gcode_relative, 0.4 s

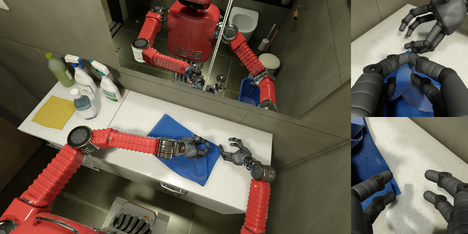R 668 -398 46, 57 55 -61, 76 -63 14, 46, tips 18 -32 147, 18 30 146, -18 30 147, -18 -30 146. L 591 -284 115, 46 -69 -56, -83 -56 1, 0, tips 19 4 147, 18 -6 148, -18 -8 147, -18 8 148. Camera 257 -206 922, 48 11 -87, 32 -95 5

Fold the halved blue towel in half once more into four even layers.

T1 G91 G1 X0.9 Y-1.0 Z-6.0 A0.0 B0.0 C0.0 S50.5
